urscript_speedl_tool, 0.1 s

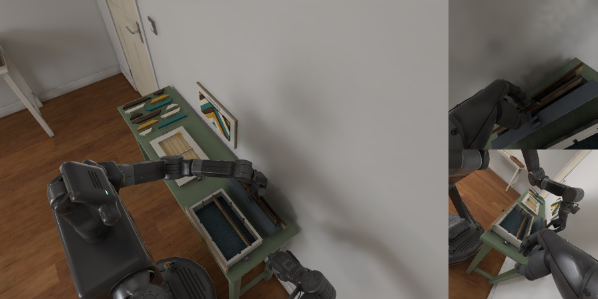R 159 1009 260, -6 99 8, -56 -10 82, 20, tips 15 29 125, 23 64 126, 6 64 125, -10 40 66, -21 39 60. L 117 1063 602, -15 98 -10, -82 -18 -55, 14, tips 15 -32 124, 23 -61 125, 6 -61 125, -10 -40 66, -21 -39 60. Base. Camera 1185, -2 78 62, 100 2 0

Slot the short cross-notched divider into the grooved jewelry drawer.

speedl(in_tool([0.000, 0.000, 0.000, 0.00, 0.00, 0.00]), a=5) # right
rq_move(201) # right
set_thumb([0.000, 0.000, 0.000]) # right
set_index([0.000, 0.000, 0.000]) # right
set_middle([0.000, 0.000, 0.000]) # right
set_ring([0.000, 0.000, 0.000]) # right
set_little([0.000, 0.000, 0.000]) # right
speedl(in_tool([-0.001, -0.009, 0.050, -0.01, -0.03, 0.09]), a=5) # left
rq_move(218) # left
set_thumb([0.000, 0.000, 0.000]) # left
set_index([0.000, 0.000, 0.000]) # left
set_middle([0.000, 0.000, 0.000]) # left
set_ring([0.000, 0.000, 0.000]) # left
set_little([0.000, 0.000, 0.000]) # left
set_base([0.000, 0.000, 0.00])
